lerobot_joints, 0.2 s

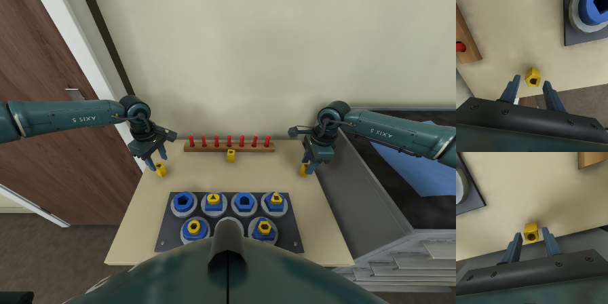R joints 77 51 -90 91 -98 80 -46, 493 -280 52, 0 0 -100, 100 -6 0, 41. L joints 93 44 -110 91 -88 72 -69, 499 243 65, 0 0 -100, -91 42 0, 47. Torso joints 386. Base. Head 0 46. Camera 110 0 515, 70 0 -72, 0 -100 0
{"right_j1.pos": 77.3, "right_j2.pos": 50.9, "right_j3.pos": -90.1, "right_j4.pos": 90.9, "right_j5.pos": -98.4, "right_j6.pos": 80.2, "right_j7.pos": -45.9, "right_grip.pos": 37, "left_j1.pos": 92.8, "left_j2.pos": 44.5, "left_j3.pos": -110.0, "left_j4.pos": 90.8, "left_j5.pos": -88.4, "left_j6.pos": 71.8, "left_j7.pos": -69.3, "left_grip.pos": 43, "t1.pos": 385.9, "forward.pos": 0.0, "left.pos": 0.0, "turn_left.pos": 0.0, "pan.pos": 0.0, "tilt.pos": 45.8}

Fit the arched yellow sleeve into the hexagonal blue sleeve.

{"right_j1.pos": 76.4, "right_j2.pos": 50.7, "right_j3.pos": -90.4, "right_j4.pos": 90.5, "right_j5.pos": -99.0, "right_j6.pos": 79.2, "right_j7.pos": -45.9, "right_grip.pos": 1, "left_j1.pos": 92.8, "left_j2.pos": 44.5, "left_j3.pos": -110.0, "left_j4.pos": 90.7, "left_j5.pos": -88.4, "left_j6.pos": 71.8, "left_j7.pos": -69.3, "left_grip.pos": 43, "t1.pos": 385.9, "forward.pos": -0.2, "left.pos": -0.2, "turn_left.pos": 0.0, "pan.pos": -0.1, "tilt.pos": 45.8}
